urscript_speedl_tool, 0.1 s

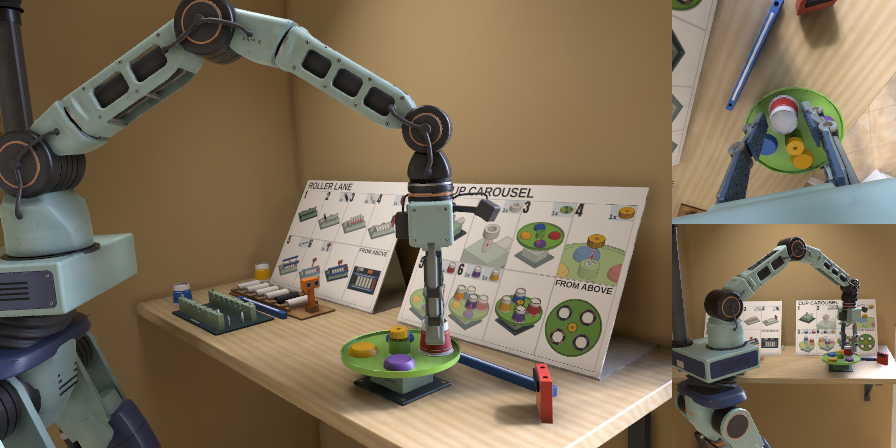R 127 275 838, -1 100 0, -19 0 -98, 55. Base. Camera 1171, -1 14 99, 100 7 0

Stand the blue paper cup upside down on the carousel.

speedl(in_tool([0.000, 0.002, -0.068, 0.00, 0.00, 0.00]), a=5)
rq_move(154)
set_base([0.000, 0.000, 0.00])
